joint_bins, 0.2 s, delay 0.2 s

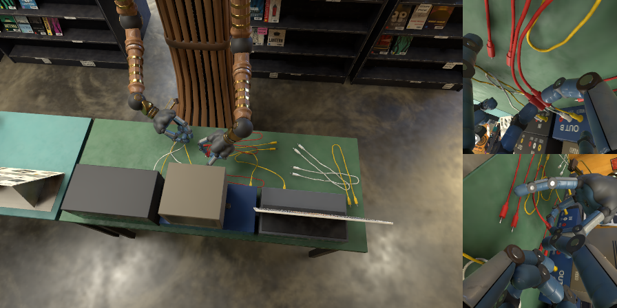R joints -29 -14 15 95 68 -53 -20, 513 40 894, 35 83 -44, 89 -15 43, 0, tips 0 15 156, 17 0 179, 0 -24 111, -17 0 179. L joints 47 2 -41 90 38 -89 -104, 574 140 860, 9 -58 -81, 17 81 -56, 16, tips 0 17 163, 116 0 177, 0 -18 163, -124 0 174. Torso joints 589. Base. Camera 1104 346 2061, -41 -7 -91, -11 99 -3

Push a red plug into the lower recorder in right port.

127 132 124 123 127 133 129 0 128 128 127 128 128 128 128 128 128 128 128 128 132 121 133 129 134 133 137 1 128 128 128 128 128 128 128 128 128 128 128 128 128 128 128 128
